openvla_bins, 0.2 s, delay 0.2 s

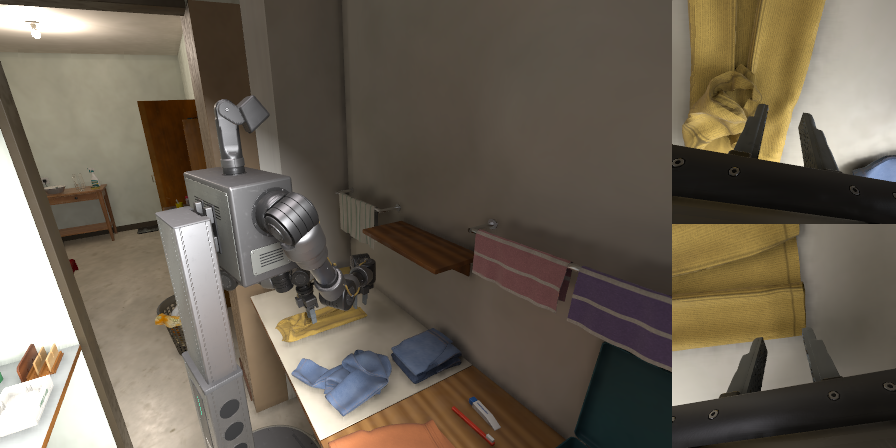R 104 346 1439, 2 91 42, 84 -24 48, 40. L -98 383 1353, 18 91 38, 44 27 -86, 35. Base. Camera 874, -5 -94 -33

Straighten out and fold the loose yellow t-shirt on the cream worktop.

129 128 127 130 133 132 80 128 128 128 128 128 128 81 128 128 128
